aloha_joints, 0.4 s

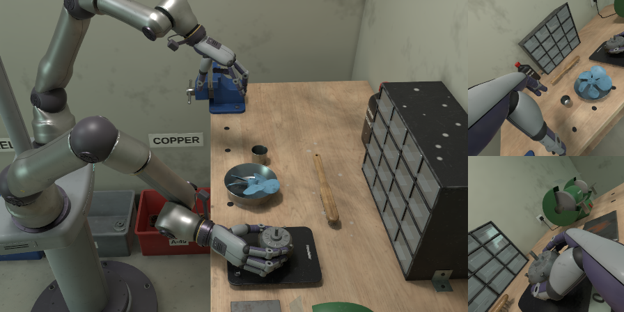R joints 16 38 112 16 -64 52, 638 -470 63, 97 13 -21, 16 -98 10, 71, tips 17 8 137, 26 94 138, 5 97 138, -15 92 134. L joints -40 33 78 -36 47 33, 568 -39 233, 4 -2 -100, -94 34 -5, 106, tips 16 13 136, 28 -115 137, 5 -116 138, -11 -30 88. Camera 445 -1149 896, 11 77 -63, 99 -14 0
[-0.697, 0.580, 1.359, -0.626, 0.817, 0.580, 1.00, 0.016, 0.013, 0.136, 0.028, -0.115, 0.137, 0.005, -0.116, 0.138, -0.011, -0.030, 0.088, 0.272, 0.655, 1.951, 0.271, -1.117, 0.914, 0.67, 0.017, 0.008, 0.137, 0.026, 0.094, 0.138, 0.005, 0.097, 0.138, -0.015, 0.092, 0.134]

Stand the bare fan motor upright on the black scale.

[-0.697, 0.580, 1.359, -0.625, 0.818, 0.580, 1.00, 0.016, 0.013, 0.136, 0.028, -0.116, 0.138, 0.005, -0.116, 0.138, -0.011, -0.030, 0.088, 0.272, 0.659, 1.950, 0.269, -1.121, 0.915, 0.53, 0.022, 0.049, 0.129, 0.026, 0.072, 0.136, 0.004, 0.083, 0.136, -0.017, 0.087, 0.133]
